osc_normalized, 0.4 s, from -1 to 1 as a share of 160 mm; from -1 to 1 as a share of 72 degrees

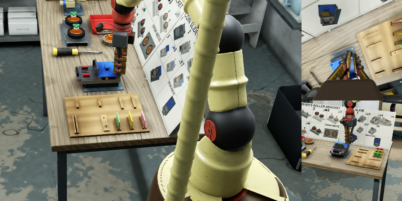R 672 -82 82, 0 0 -100, -77 63 0, 8. Base. Camera -655 734 1113, 65 -48 -60, -53 -84 10

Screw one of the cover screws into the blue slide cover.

[-0.016, 0.015, -0.001, 0.001, -0.002, -0.229, 0.90, 0.000, 0.000, 0.000]
